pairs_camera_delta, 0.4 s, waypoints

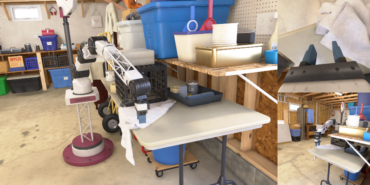R 15 149 1231, 5 95 30, -19 -28 94, 47. Camera 1270, -6 -96 -27

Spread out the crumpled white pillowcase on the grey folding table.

position x=+11 y=+38 z=+10 rotation rx=+0.3 ry=+1.4 rz=+0.6 grip=-4
